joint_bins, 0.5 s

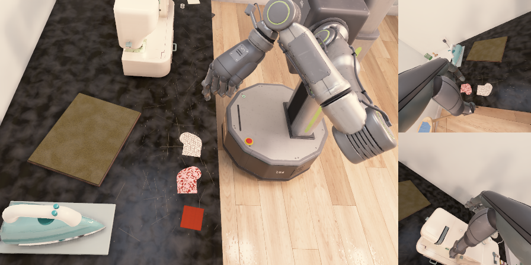R joints 118 -3 39 10 -113 35, 695 140 438, 0 0 -100, 100 0 0, 114, tips 18 -13 147, 25 124 148, 5 125 149, -15 125 145, -33 123 122. L joints 40 99 129 -93 103 -107, 452 489 247, -1 -1 -100, -88 -48 1, 45, tips 18 -14 148, 18 -102 149, 7 -52 88, -12 -48 78, -26 -46 71. Torso joints 460. Camera 575 1075 874, -8 -57 -82, -100 0 9

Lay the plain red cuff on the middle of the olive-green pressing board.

128 128 128 128 128 128 255 128 128 128 128 128 128 128 128 128 128 128 128 128 128 128 92 109 89 73 137 138 46 128 118 127 128 141 127 128 128 127 128 129 127 129 128 127 128
